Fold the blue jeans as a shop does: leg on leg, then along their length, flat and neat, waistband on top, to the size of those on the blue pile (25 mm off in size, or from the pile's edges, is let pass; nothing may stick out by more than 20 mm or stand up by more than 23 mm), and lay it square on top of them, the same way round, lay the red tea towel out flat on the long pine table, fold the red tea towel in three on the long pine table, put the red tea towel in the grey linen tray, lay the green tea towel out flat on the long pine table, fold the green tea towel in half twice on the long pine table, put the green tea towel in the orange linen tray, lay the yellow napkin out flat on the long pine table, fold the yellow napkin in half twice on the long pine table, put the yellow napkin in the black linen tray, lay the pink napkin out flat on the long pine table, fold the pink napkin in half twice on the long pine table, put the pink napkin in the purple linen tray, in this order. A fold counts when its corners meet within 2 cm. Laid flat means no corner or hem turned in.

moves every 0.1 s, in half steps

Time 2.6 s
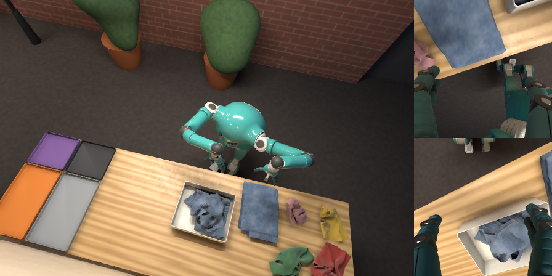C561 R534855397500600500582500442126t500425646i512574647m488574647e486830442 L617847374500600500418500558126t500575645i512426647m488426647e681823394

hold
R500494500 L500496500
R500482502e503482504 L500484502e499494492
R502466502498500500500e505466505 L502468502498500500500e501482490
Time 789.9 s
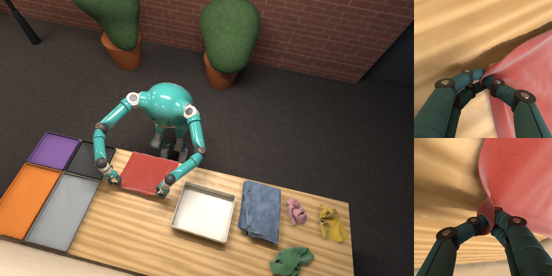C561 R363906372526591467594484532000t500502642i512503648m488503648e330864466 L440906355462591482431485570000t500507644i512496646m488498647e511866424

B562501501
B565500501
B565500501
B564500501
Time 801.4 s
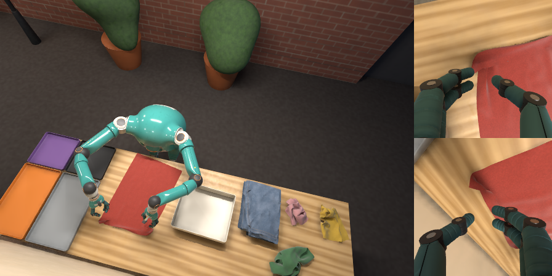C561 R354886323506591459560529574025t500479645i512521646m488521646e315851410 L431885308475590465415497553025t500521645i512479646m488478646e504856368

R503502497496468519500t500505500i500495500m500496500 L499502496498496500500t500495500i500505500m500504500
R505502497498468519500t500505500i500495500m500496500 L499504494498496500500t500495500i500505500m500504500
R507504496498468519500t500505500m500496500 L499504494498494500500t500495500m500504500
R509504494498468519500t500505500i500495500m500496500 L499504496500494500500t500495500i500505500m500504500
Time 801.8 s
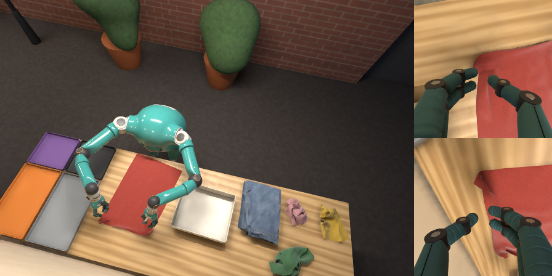C561 R355886322503591459536537586014t500485645i512516646m488517646e316850409 L430886306476590463413497550015t500515645i512484646m488483646e503856368

R509504494498468517500t500505500i500495500m500496500 L499504496500494500500t500495500i500505500m500504500
R509504494498468517500t500504500i500495500m500496500 L501506496498494500500t500496500i500505500m500504500
R511506493496468519500i500496500m500496500 L499508496498496500500i500504500m500504500
R513506493496468519500m500495500 L499508494498496500500m500504500
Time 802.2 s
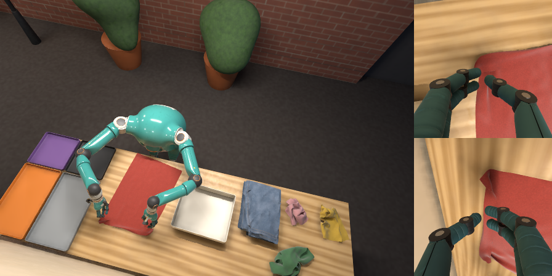C561 R357887320501591457508542590005t500489645i512510647m488512646e318850407 L430887305477590462412497547006t500511645i512490647m488487646e503856368

R512506491498468519500t500504498i500498499m500498499 L497508495500494500500t500499500i500501500m500501500
R512506491498470519500t500501500i500499500m500498500 L497508497500494500500t500495498i500503499m500503499
R512506491498470517500 L499508496498494499500t500499500i500501500m500501500
R513506493498468517500 L499508496t500496499i500503499m500503499
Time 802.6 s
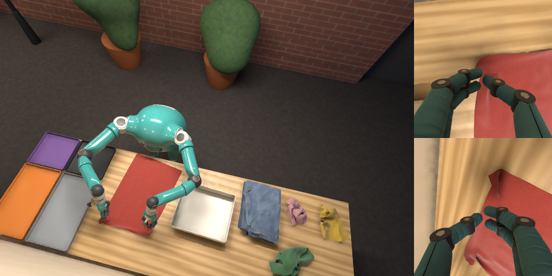C561 R360889318499590456481543588002t500490645i512509646m488510646e321850406 L430889304480589460410498543001t500508645i512491646m488490646e502857368

R513508493498468519500 L497508497498496500500t500502501i500499501m500501501
R512508491498468519500t500499500 L499508494498494500500
R510508491498468519500 L499508494500494500500t500503501
R513508493500470518500 L499510494500494500500
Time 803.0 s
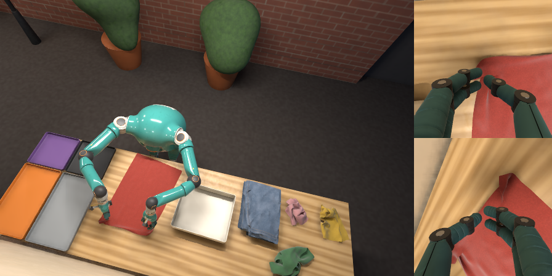C561 R362890316496589455455539580003t500489645i512509646m488510646e323850404 L430891303481589459408498539002t500510645i512491647m488490647e501858367

R517512492502470518500 L499512494500492500500
R520516489503468520500 L498516492500492500500
R520516489503468520500 L498518492498494499500
R520516491502470518500 L499518494498494499500
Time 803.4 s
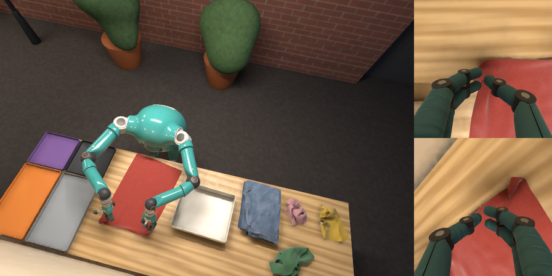C561 R367894314494589456432529567003t500489645i512509646m488510646e327850402 L429894302484589457406499534003t500510645i512491647m488490647e500859367

R522518490502470518500 L499518494500494500500
R524522490501468520500 L499520494500492500500
R526522488501468520500 L499522494498492500500
R524524488502470518500 L498524492498494500500
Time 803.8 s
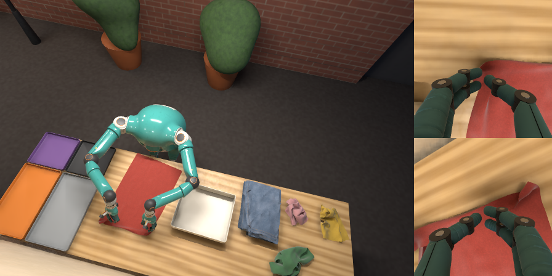C561 R372898312492589455415517549003t500489645i512509646m488510646e332852399 L429899300486588456404499529003t500510645i512491647m488490647e499861367

R526524488502468518500 L498524492500494500500
R526526488502468518500 L497524497500494498500
R526522490502472516500 L499522496498494499500
R522518490501478514500 L501518494498494500500
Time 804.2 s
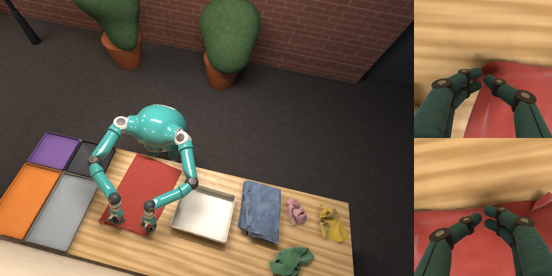C561 R377903309490589455405505530003t500489645i512509646m488510646e338853396 L429904299488588454403500525003t500510645i512491647m488490647e497863366

R515512492500484510500 L499512496
R511508495500490508500 L497508497500498500500
R505504497
R502502500500498500500
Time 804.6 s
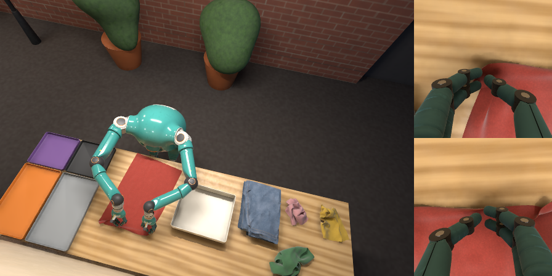C561 R379905308489588454403500523003t500489645i512509646m488510646e341854395 L428905298489588454403500523003t500510645i512491647m488490647e496864366

hold
hold
R502506500 L500506502
R501512498 L500512502
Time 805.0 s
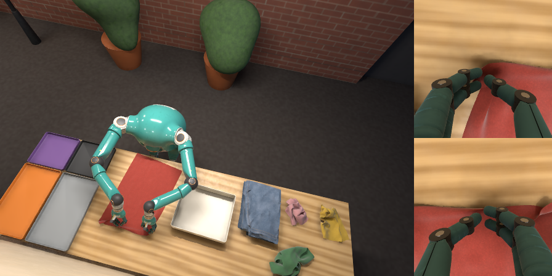C561 R379906308489588454403500523003t500489645i512509646m488510646e341854395 L428906299489588454403500523003t500510645i512491647m488490647e497864366

R501520498 L498520500
R500526498 L498524500
R497530497 L499528502
R497528497 L500526502
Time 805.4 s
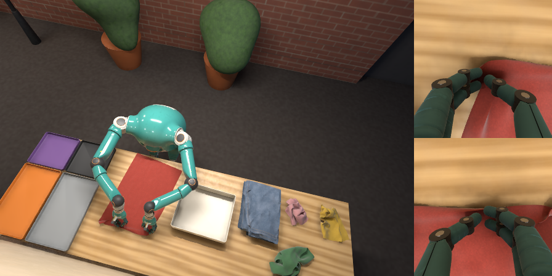C561 R379911308489588454403500523003t500489645i512509646m488510646e341857395 L428911299489588454403500523003t500510645i512491647m488490647e497867367

R497522497 L500520502
R499514496 L500512500
R500508498 L500506500
hold
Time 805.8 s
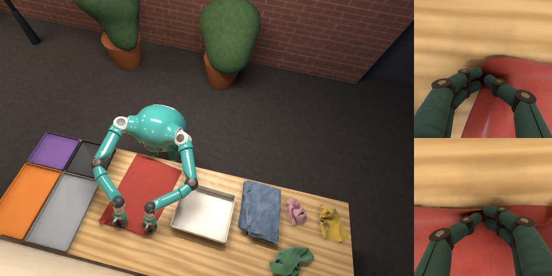C561 R379914307489588454403500523003t500489645i512509646m488510646e342859395 L428914299489588454403500523003t500510645i512491647m488490647e497868367

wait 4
L500502500
R500502500 L500502498
L500502498
hold
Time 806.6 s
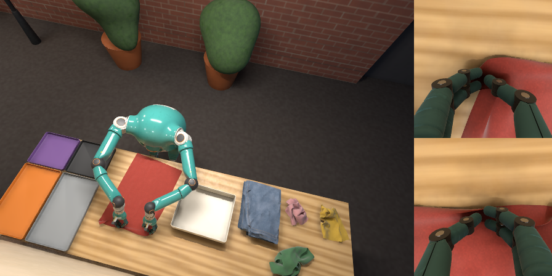C561 R379914307489588454403500523003t500489645i512509646m488509646e342859395 L428914299489588454403500523003t500510645i512491647m488490647e497868367

L500502500
hold
Ri500501500m500499501
hold
R500502498 L500502498
R499502496 L499502494
R498502492 L495500489
R497500488i500499500m500501500 L494500483
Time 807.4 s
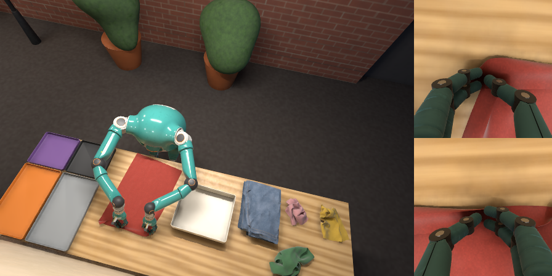C561 R379914307489588454403500523002t500489645i512510646m488508647e342859395 L428914298489588454403500523002t500510645i512491647m488491647e496868366

R496500484 L492498477
R496498483m500502500 L491498473
R496496483 L491498471
R496496483 L491500469
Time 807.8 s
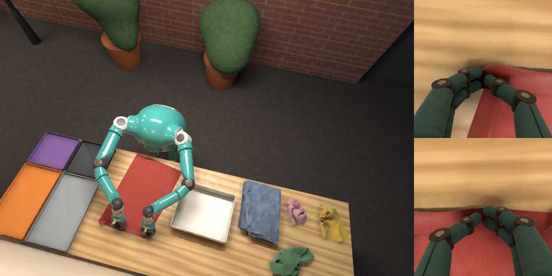C561 R378914303489588454403500523002t500489645i512509646m488509647e345859394 L426914292489588455403500523003t500510645i512491647m488491647e491868366

R496496483 L492502469
R493498481 L491502469
R495502481 L491502469
R495504481 L491500469
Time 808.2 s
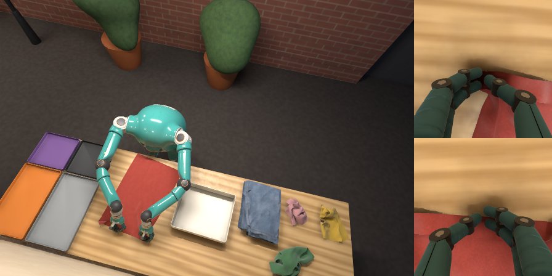C561 R377913299490588454403500523003t500489645i512509646m488509647e350860393 L424914286489588455403500523003t500510645i512491647m488491647e483867365

R495502481 L491496473
R496502483 L493496479
R497502488 L496496483
R498502492 L497500486
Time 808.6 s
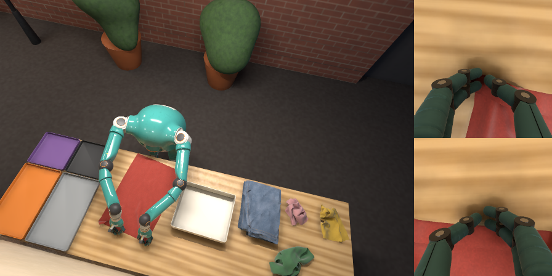C561 R376914296489588454403500523003t500489645i512509646m488509647e354860392 L423913281489588455403500523003t500510645i512491647m488491647e477866365

R499500494 L498500490
L497500497500500500500
hold
hold
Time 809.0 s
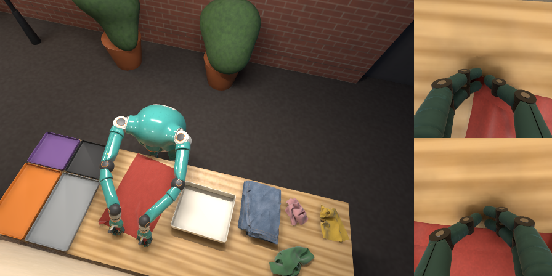C561 R376914295489588454403500523003t500489645i512509646m488509647e356860392 L422913280489588455403500523003t500510645i512491647m488491647e475866365

hold
L502500500
hold
L500502500
L500504500
L500504498
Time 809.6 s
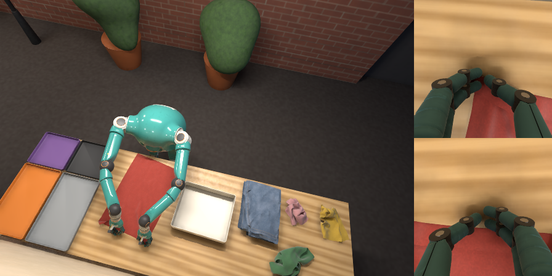C561 R376914295489588454403500523003t500489645i512509646m488509647e356860392 L423914279489588454403500523003t500510645i512491647m488491647e475866365

hold
L500502498
hold
hold
R496496501500502498500t500496500i500505500m500504500
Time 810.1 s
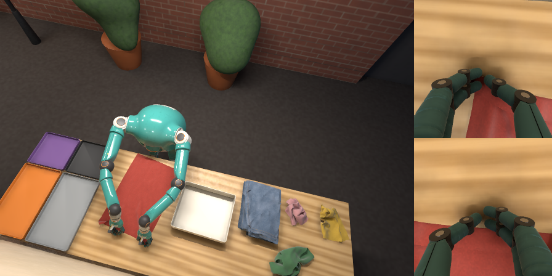C561 R376914295489588454403500523003t500489645i512509646m488509647e356860392 L422914279489588455403500523002t500510645i512491647m488491647e475866365

R493488506499506494500t500487500i500513500m500513500
R490476509500512490500t500480500i500521500m500521500 L500504500m500499500
R488466509500518484500t500478500i500523500m500522500
R486462510499522480500m500516500
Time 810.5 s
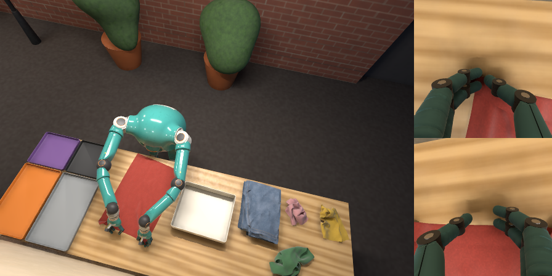C561 R374909297492589454405508531039t500471646i512527647m488527647e350858393 L422914279489588454403500523002t500510645i512491647m488491646e475866365

R480466511499524478500i500509500
R479478513501526479500
R477494516505528480500
R479500513507530480500 Lm500499501
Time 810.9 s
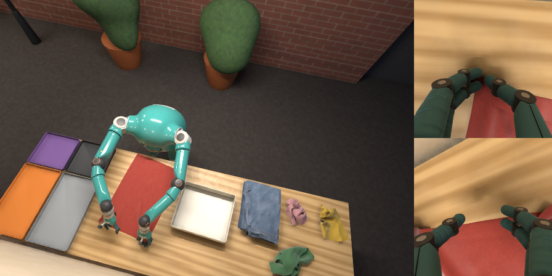C561 R369904300497590456416522549055t500463645i512535646m488535647e343856395 L422914279489588454403500523002t500510645i512491647m488491646e475866365

R476500512508530482500
R476498512508530484500
R476496512506530484500
R474498512506530482500
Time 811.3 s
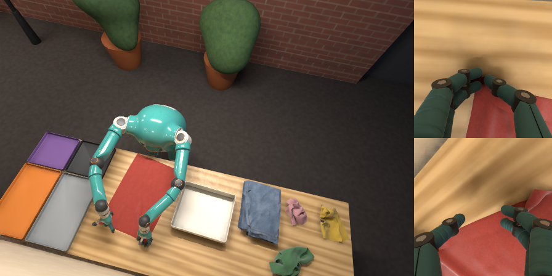C561 R364904303500592461433529568055t500463645i512535647m488535647e340856396 L422914279489588454403500523002t500510645i512491647m488491646e475866365

R477498514508530482500
R477498514508530482500 Lm500498501
R474498512508530484500
R474498512508530484500
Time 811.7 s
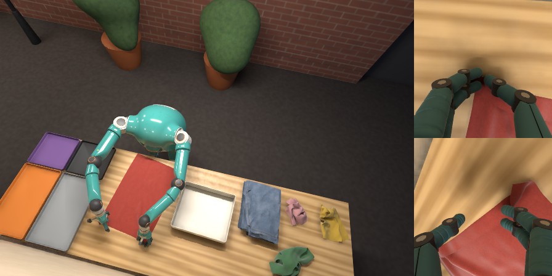C561 R359903306505594466454532583055t500463645i512535647m488535647e336856397 L422914279489588454403500523002t500510645i512491647m488491646e475866365

R474498512506530482500
R475502514506530482500
R475504514508530484500
R476500512508528484500
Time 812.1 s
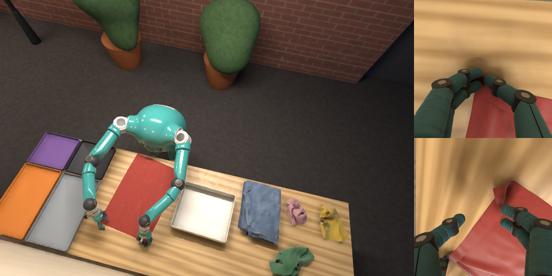C561 R354903309509595469478532592055t500463645i512535647m488535647e331857399 L422914279489588454403500523003t500510645i512491647m488491646e475866365

R476500510508530482500
R476500510506530482500
R481500509506530482500
R483498506508530484500
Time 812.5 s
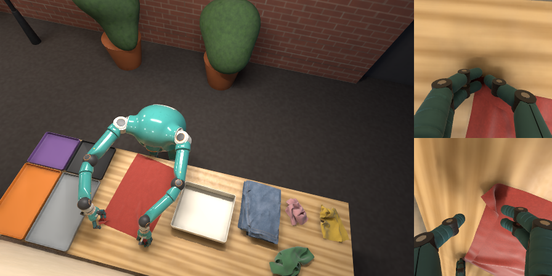C561 R349903311516595471504528596055t500463645i512535647m488535647e328858401 L422914279489588454403500523003t500510645i512491647m488491646e475866365

R483500506508530484500
R485500508506530482500
R487500507506530482500
R489500505508528482500
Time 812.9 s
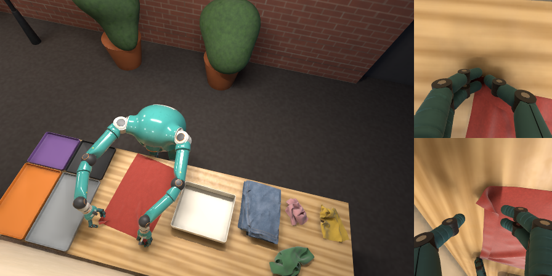C561 R346903313522594472529521593055t500463645i512535647m488535647e325859402 L422914279489588454403500523003t500510645i512491647m488491646e475866365

R493500504508528484500
R497504503509530486500
R498510500511530487500
R499520496514526488500 L500504498
